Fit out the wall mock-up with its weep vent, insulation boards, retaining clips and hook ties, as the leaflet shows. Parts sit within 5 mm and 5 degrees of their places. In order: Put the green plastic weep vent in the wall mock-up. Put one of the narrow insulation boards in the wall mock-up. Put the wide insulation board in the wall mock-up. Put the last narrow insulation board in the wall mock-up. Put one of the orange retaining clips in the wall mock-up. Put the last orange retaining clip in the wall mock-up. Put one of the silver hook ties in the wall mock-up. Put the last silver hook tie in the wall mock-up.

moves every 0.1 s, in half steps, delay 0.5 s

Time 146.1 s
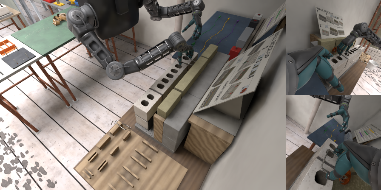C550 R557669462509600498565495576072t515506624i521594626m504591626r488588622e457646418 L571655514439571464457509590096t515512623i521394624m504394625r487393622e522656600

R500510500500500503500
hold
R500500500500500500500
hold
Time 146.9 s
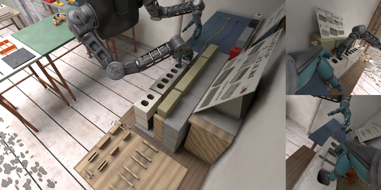C550 R557673462507600500565495576072t515505624i521594626m504590625r488588622e457647419 L571655514439571464457509590096t515512623i521394624m504394625r487393622e522656600

Rt501510500i499491501m501497500
Rt500503500i500497500m500499500
Rt500499500i500501500m500501500r500501500
Rt500497500i500504500m500504500r500504500
Rt500494500i500504501m500506500r500507500
Rt500488500i500507500m500511500r500512500
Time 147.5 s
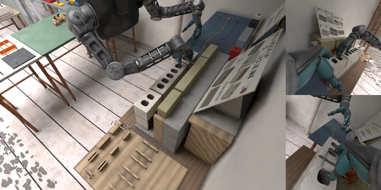C550 R557673462507600500565495576072t515505624i521594626m504591625r488588622e457647419 L571655514439571464457509590096t515512623i521394624m504394625r487393622e522656600

Rt500491500m500510500r500510500
Ri500501500m500505500
R499500499t501499500m501500500
Rt501499500m500498500
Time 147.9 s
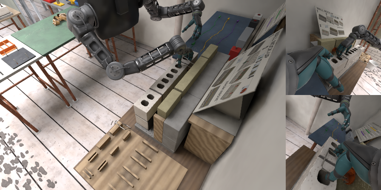C550 R557673462507600500565495576080t514501624i521598626m504594625r488592622e457647419 L571655514439571464457509590096t515512623i521394624m504394625r487393622e522656600

Rm500499500
Rt501497499
hold
R500496500
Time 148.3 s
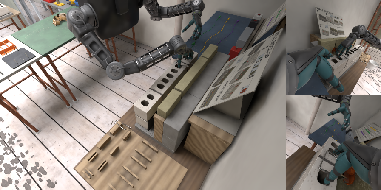C550 R557673462507600500565495576094t514493625i521601626m504603625r488601622e457647419 L571655514439571464457509590096t515512623i521394624m504394625r487393622e522656600

R499486499t501497499
R499470499t501497499
R497454500t500499500
R499446501
R497456500t499501501
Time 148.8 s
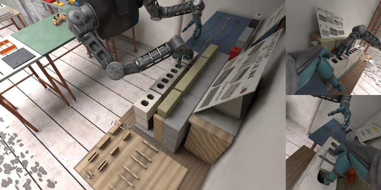C550 R557673462507600500565495576093t515494625i521601626m504602625r488602622e457647418 L571655514439571464457509590096t515512623i521394624m504394625r487393622e522656600

R499472499
hold
R499496501
hold
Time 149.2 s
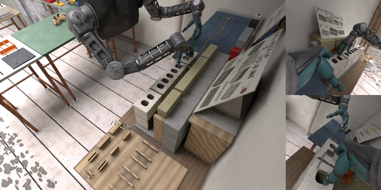C550 R557667462507600500565495576096t516491624i521601626m504602625r488602622e458645418 L571655514439571464457509590096t515512623i521394624m504394625r487393622e522656600

R500500500
hold
Ri501501500r500498500
Rt500498500i501502499m501502500r500479498
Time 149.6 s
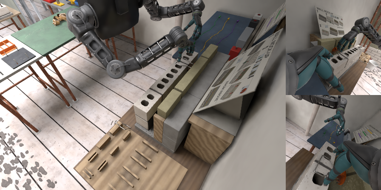C550 R556660462507600500565495576095t515492624i521601626m504602625r488602622e459643417 L571655514439571464457509590096t515512623i521394624m504394625r487393622e522656600

Rt500497499i502503499m502503500r501450482
Rt500496499i502504499m502504500r502445457
Rr502465448
hold
hold
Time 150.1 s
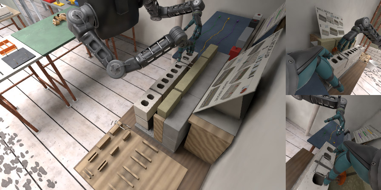C550 R556660462507600500565495576095t515492624i521602625m504602625r488600622e459643417 L571655514439571464457509590096t515512623i521394624m504394625r487393622e522656600

hold
R484500485499500499500t500506502i500491501m500494500
R467498465496500496500t500512501i500486501m500489500
R444498440493500493500t500511501i500487500m500489500
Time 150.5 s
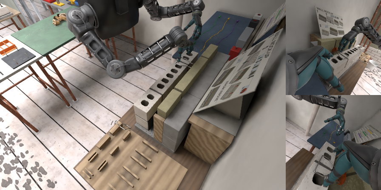C550 R556660462507600500565495576096t515488623i523605625m506605626r489541581e459643417 L571655514439571464457509590096t515512623i521394624m504394625r487393622e522656600

R431498425491500492500t500511500i500489500m500489500
R424498418491498492500t500510500i500488500m500488500
R422498419491498492500t500511500i500488500m500488500
R424498418491498492500t500511500i500489500m500488500
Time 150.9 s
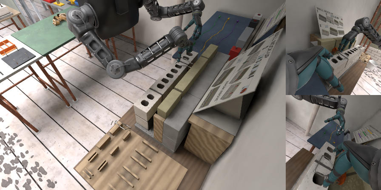C550 R555660461507600500565495576096t515489623i523603625m506604626r490540567e458643416 L571655514439571464457509590096t515512623i521394624m504394625r487393622e522656600

R424498418491498492500t500510500i500488500m500488500
R424498418489498492500t500510500i500488500m500488500
R422498419489500492500t500510500i500495500m500488500
R422498419491500492500t500510500i500496500m500494500
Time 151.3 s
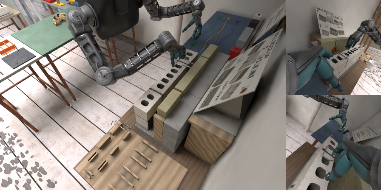C550 R542660446514599494565496576068t515504625i523585626m506589626r490540566e443646406 L571655514439571464457509590096t515512623i521394624m504394625r487393622e522656600

R424498418491498492500t500500499m500499500
R424498418491498492500t501504499i500495499m500497499r500500499
R424498418491498492500t500504500i500499500m500498500
R424498418490498490500t500506499i500498499m500497499
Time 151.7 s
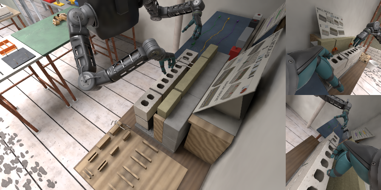C550 R526659429521597487563497577039t515517625i523570626m506573626r490540566e422646399 L571655514439571464457509590096t515512623i521394624m504394625r487393622e522656600

R424498418490500490500t501511498i499495499m500495498r500500497
R424498418491500492500t500501500i500501500m501500500r500500501
R424498418491498492500m500502501r500500501
R424498418490498490500m500503501
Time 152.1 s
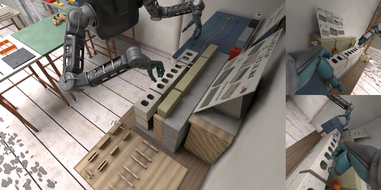C550 R510658411527594481563497578028t515523624i523565625m506567625r490540566e401642396 L571655514439571464457509590096t515512623i521394624m504394625r487393622e522656600

R424500418490500490500
R425504422491500494500
R428510428494498497500
R435522440
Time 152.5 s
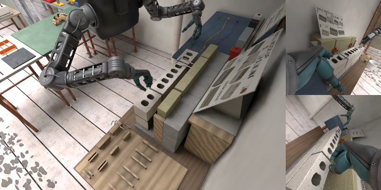C550 R492658392535590474562498579016t516532623i523563625m506563625r490540565e375632398 L571655514439571464457509590096t515512623i521394624m504394625r487393622e522656600

R441536454501498504500
R449552470507498513500
R457564481512498517500
R466582495516498524500
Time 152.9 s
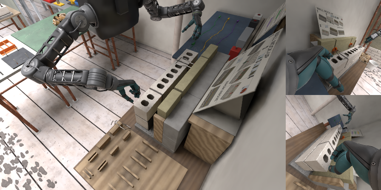C550 R478658377540586469561500579021t515529624i523565625m506565625r490540566e364624401 L571655514439571464457509590096t515512623i521394624m504394625r487393622e522656600

R469594506519498529500
R473600513520498531500
R475602515522498532500
R479602516522498529500
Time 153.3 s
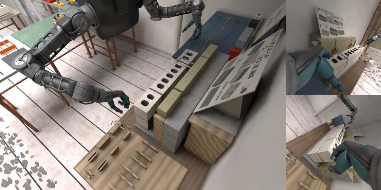C550 R465665366538588471560501580021t515529624i523565625m506565625r490540566e359619403 L571655514439571464457509590096t515512623i521394624m504394625r487393622e522656600

R483600514520498528500
R493592513515498522500
R504578510509498514500
R510556504
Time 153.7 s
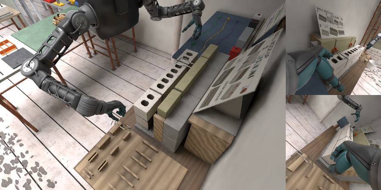C550 R458684367521596484558501581021t515529624i523565625m506565625r490540566e364627403 L571655514439571464457509590096t515512623i521394624m504394625r487393622e522656600

R510534501500500503500
R506516500
R503504500
hold
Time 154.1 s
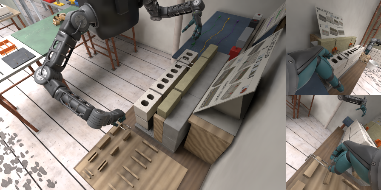C550 R454707371501600499557500582021t515529624i523565625m506565625r490540566e376640403 L571655514439571464457509590096t515512623i521394624m504394625r487393622e522656600

hold
R501508499
R503520500
R504532501500502497500
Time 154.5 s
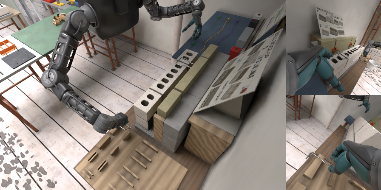C550 R455713372499600500556501583021t515529624i523565625m506565625r490540566e379643403 L571655514439571464457509590096t515512623i521394624m504394625r487393622e522656600

R506536500500504497500
R501536499
R501530499
R500522500
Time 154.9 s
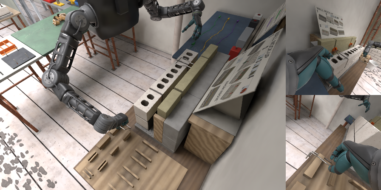C550 R456715372499600500557501582021t515529624i523565625m506565625r490540566e380644403 L571655514439571464457509590096t515512623i521394624m504394625r487393622e522656600

R500514500
R500508500
hold
R500500500
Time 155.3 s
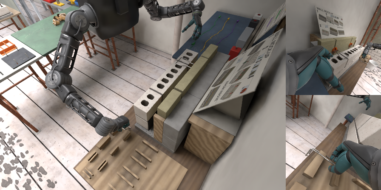C550 R456722372500600500558500581021t515529624i523565625m506565625r490540566e381646404 L571655514439571464457509590096t515512623i521394624m504394625r487393622e522656600

Rt500504500i500496500m500495500
hold
Rt500504500i500496500m500495500
Rt500503500i500496500m500495500
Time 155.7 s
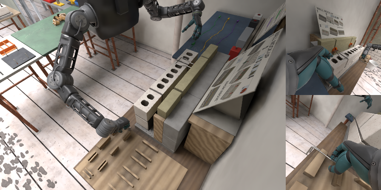C550 R456724372500600500558500581021t515529624i523565625m506565625r490540566e383647405 L571655514439571464457509590096t515512623i521394624m504394625r487393622e522656600

Rt500503500i500496500m500495500
Rt500503500i500496500m500495500
Rt500503500i500496500m500495500
Rt500504500i500496500m500495500
Ri500495500m500496500
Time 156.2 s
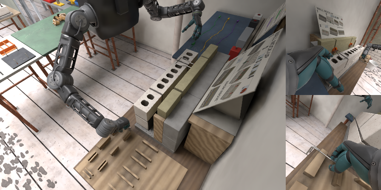C550 R456724372500600500558500581013t515533624i523561625m506561625r490540566e383647405 L571655514439571464457509590096t515512623i521394624m504394625r487393622e522656600

Rt500498500i500495500
Rt500502499i500499499m500498499
Rt500507498i499497499m500496498r500500498
Rt500509498i499498499r500500497
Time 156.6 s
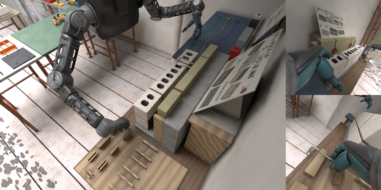C550 R456724372500600500558500581003t515536624i524556625m506554625r490540566e383647405 L571655514439571464457509590096t515512623i521394624m504394625r487393622e522656600

Rr500500497
Rt500502500i500500499m500499500r500500497
Rr500500497
R500494503i500499500r500501498
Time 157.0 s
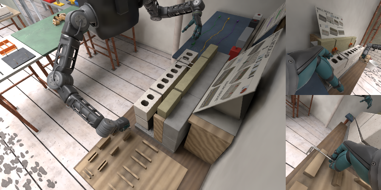C550 R456724372500600500558500581000t515537624i524551625m506550625r490540566e383647405 L571655514439571464457509590096t515512623i521394624m504394625r487393622e522656600

R500488506500504500500i500499500e487488496
R502480510500506500500
R502474513500508500500
R503472514500508500500i500499500
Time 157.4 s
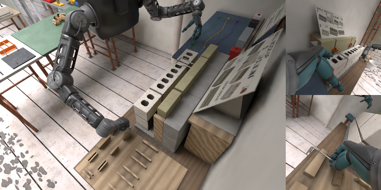C550 R456724372500600500558500581000t515541624i523551625m506549625r490540562e383647405 L571655514439571464457509590096t515512623i521394624m504394625r487393622e522656600

R502472513500510500500t500504499i500498500m500497499
R503470511500512500500t500507498i499496499m499496498r500501499
R500470511501516499500r500501498
R497470511501524499500t500507497m499496498r500501497
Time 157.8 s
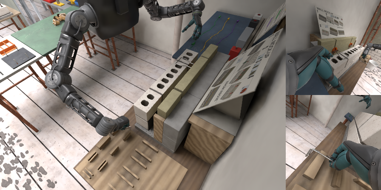C550 R456722373500600500560500580000t516541624i523552625m506550625r490541560e380645404 L571655514439571464457509590096t515512623i521394624m504394625r487393622e522656600

R493470510500532500500
R494468509500538500500t500504499m500497499
R494470509501540499500t500502499i500498499m500498499r500500501
R494470509501542499500
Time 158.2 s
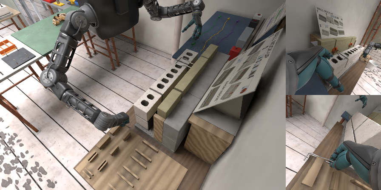C550 R457716375500600499565501576000t516541624i524552625m506549625r490541560e375643405 L571655514439571464457509590096t515512623i521394624m504394625r487393622e522656600

R494470509500542500500t500503499r500499502
R493470507500542500500r500499502
R496472504500540500500t500504499
R497474497500540500500t500505499
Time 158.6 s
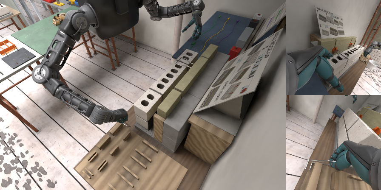C550 R456709378500600499580500560000t516542624i523551625m506549625r490542557e367637406 L571655514439571464457509590096t515512623i521394624m504394625r487393622e522656600

R498478490501540499500t500506498i499498499m500497498r500500499
R498482484501542499500t500507498i499497499r500501498
R500484480500542500500t500505498m500497499
R500482477499542499500i499498499
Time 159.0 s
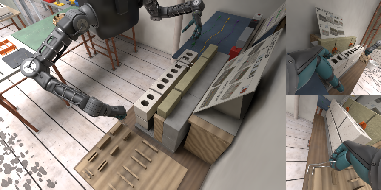C550 R455703379500600500595500533000t515541624i524551625m506549625r490542559e358627407 L571655514439571464457509590096t515512623i521394624m504394625r487393622e522656600

R500484477499540499500t500502499m500498499
R500484477500540500500i500499500m500498499r500499501
R501484479500542500500r500499502
R502484477500542500500
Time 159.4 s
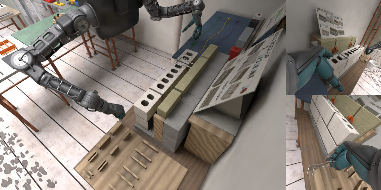C550 R454698377500600500600500500000t516542624i524551625m506549625r490542558e354614406 L571655514439571464457509590096t515512623i521394624m504394625r487393622e522656600

R501486476501540499500
R504490473501536499500
R508494469500530500500
R513500463500524500500
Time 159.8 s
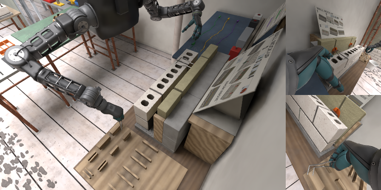C550 R454695373500600500597500474000t516541624i523551625m506549625r490542558e354609405 L571655514439571464457509590096t515512623i521394624m504394625r487393622e522656600

R516506460500520500500
R518508459500516500500
R518506459499516501500
R518506459499516501500
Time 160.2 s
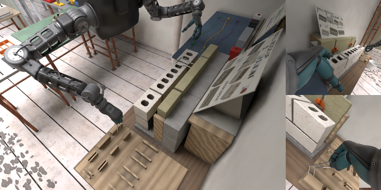C550 R455692368500600500586500448000t516541624i524551625m506549625r490541560e354610406 L571655514439571464457509590096t515512623i521394624m504394625r487393622e522656600

R519508460500516500500
R518506461500516500500
R515506464499516499500
R512504473499512499500
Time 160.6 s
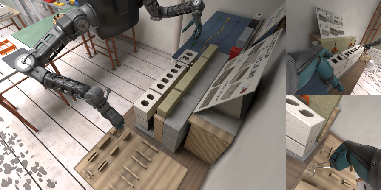C550 R458693359500600500576500435000t516541624i524551625m506549625r490541560e358627407 L571655514439571464457509590096t515512623i521394624m504394625r487393622e522656600

R507502481500508500500
R503500491
hold
hold
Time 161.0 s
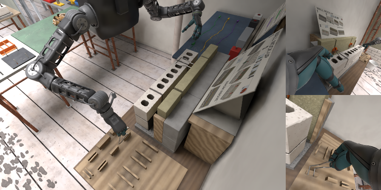C550 R462695351500600500569500427000t516541624i524551625m506549625r490541560e363634407 L571655514439571464457509590096t515512623i521394624m504394625r487393622e522656600

R496500499497508500500
R493500496497516500500
R487500496500526500500
R483502495503534500500
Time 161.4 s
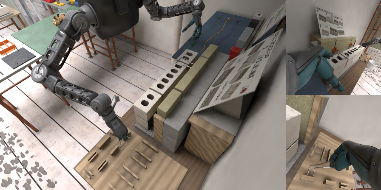C550 R463695347500600500564500423000t516541624i524551625m506549625r490541560e367638407 L571655514439571464457509590096t515512623i521394624m504394625r487393622e522656600

R481502493500540500500
R481502493500540500500
R481500493500540500500
R480500492500540500500
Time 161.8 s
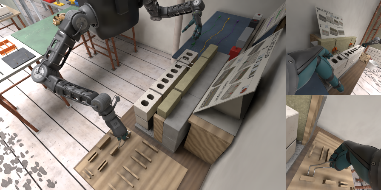C550 R463695347500600499559499420000t516541624i524551625m506549625r490541560e367638407 L571655514439571464457509590096t515512623i521394624m504394625r487393622e522656600

R481502493500540500500
R481502493500540500500
R481502493500540500500e518516501
R481500493500540500500
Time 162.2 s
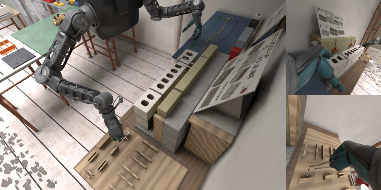C550 R459696345500600500536500407000t516541624i524551625m506549625r490541560e368642409 L571655514439571464457509590096t515512623i521394624m504394625r487393622e522656600

R480500492500540500500
R481502493500540500500
R481502493501540501500
R481502493501540501500
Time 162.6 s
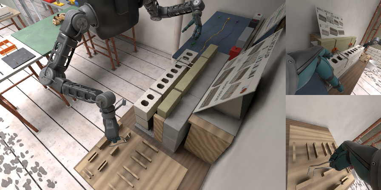C550 R455696344501600500507500400000t516541624i524551625m506549625r490541560e371647411 L571655514439571464457509590096t515512623i521394624m504394625r487393622e522656600

R483500492500540500500
R481502493500540500500
R481502493500538500500
R481502493500538500500
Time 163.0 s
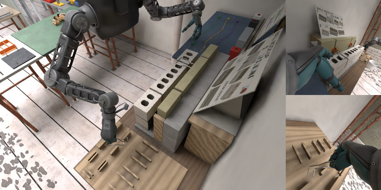C550 R451696342501600500478500402000t516541624i524551625m506549625r490541560e375650412 L571655514439571464457509590096t515512623i521394624m504394625r487393622e522656600

R480500492500540500500e528506494
R481500493501540501500
R481500493501538501500
R484502493500534500500
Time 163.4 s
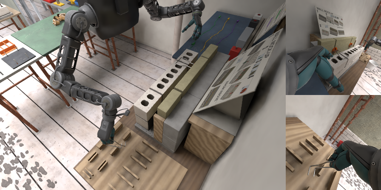C550 R447697341501600500451501413000t516541624i524551625m506549625r490541560e381654412 L571655514439571464457509590096t515512623i521394624m504394625r487393622e522656600

R489502495500526500500
R493502499500516500500
R496500499499508501500
hold
